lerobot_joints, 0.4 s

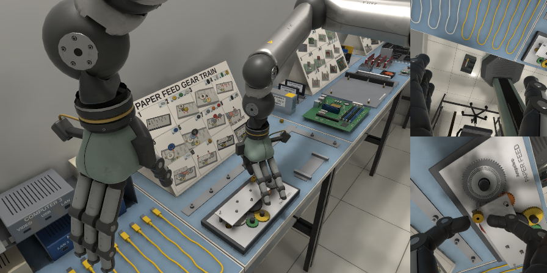R joints 95 22 -108 109 -73 -1 35, 449 -69 867, 0 0 -100, -79 62 0, 20, tips 0 -20 128, 23 102 129, 0 18 130, -23 102 130. L joints -18 145 18 113 -56 42 -125, 474 341 1120, 0 0 -100, 0 -100 0, 126, tips 0 76 145, 23 -74 147, 0 -74 147, -23 -74 147. Torso joints 727. Base. Camera 233 533 1426, 44 -71 -55, -87 -49 -5
{"right_j1.pos": 94.9, "right_j2.pos": 21.6, "right_j3.pos": -108.0, "right_j4.pos": 109.5, "right_j5.pos": -73.3, "right_j6.pos": -1.1, "right_j7.pos": 35.1, "right_grip.pos": 16, "right_thumb_x.pos": 0.0, "right_thumb_y.pos": -19.7, "right_thumb_z.pos": 128.4, "right_index_x.pos": 23.0, "right_index_y.pos": 102.3, "right_index_z.pos": 129.3, "right_middle_x.pos": 0.0, "right_middle_y.pos": 18.2, "right_middle_z.pos": 130.5, "right_ring_x.pos": -23.0, "right_ring_y.pos": 101.7, "right_ring_z.pos": 129.9, "left_j1.pos": -18.1, "left_j2.pos": 145.0, "left_j3.pos": 18.4, "left_j4.pos": 113.0, "left_j5.pos": -55.7, "left_j6.pos": 41.9, "left_j7.pos": -124.9, "left_grip.pos": 100, "left_thumb_x.pos": 0.0, "left_thumb_y.pos": 75.7, "left_thumb_z.pos": 144.9, "left_index_x.pos": 23.0, "left_index_y.pos": -74.1, "left_index_z.pos": 146.5, "left_middle_x.pos": 0.0, "left_middle_y.pos": -74.1, "left_middle_z.pos": 146.5, "left_ring_x.pos": -23.0, "left_ring_y.pos": -74.1, "left_ring_z.pos": 146.5, "t1.pos": 727.4, "forward.pos": 0.0, "left.pos": 0.0, "turn_left.pos": 0.0}

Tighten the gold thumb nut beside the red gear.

{"right_j1.pos": 98.7, "right_j2.pos": 20.1, "right_j3.pos": -113.1, "right_j4.pos": 109.8, "right_j5.pos": -68.6, "right_j6.pos": 0.9, "right_j7.pos": -8.0, "right_grip.pos": 16, "right_thumb_x.pos": 0.0, "right_thumb_y.pos": -20.0, "right_thumb_z.pos": 128.5, "right_index_x.pos": 23.0, "right_index_y.pos": 101.6, "right_index_z.pos": 129.9, "right_middle_x.pos": 0.0, "right_middle_y.pos": 17.7, "right_middle_z.pos": 130.4, "right_ring_x.pos": -23.0, "right_ring_y.pos": 102.4, "right_ring_z.pos": 129.1, "left_j1.pos": -18.3, "left_j2.pos": 144.9, "left_j3.pos": 18.4, "left_j4.pos": 113.1, "left_j5.pos": -55.6, "left_j6.pos": 41.6, "left_j7.pos": -124.8, "left_grip.pos": 100, "left_thumb_x.pos": 0.0, "left_thumb_y.pos": 75.7, "left_thumb_z.pos": 144.9, "left_index_x.pos": 23.0, "left_index_y.pos": -74.1, "left_index_z.pos": 146.5, "left_middle_x.pos": 0.0, "left_middle_y.pos": -74.1, "left_middle_z.pos": 146.5, "left_ring_x.pos": -23.0, "left_ring_y.pos": -74.1, "left_ring_z.pos": 146.5, "t1.pos": 729.2, "forward.pos": 0.0, "left.pos": 0.0, "turn_left.pos": 0.0}
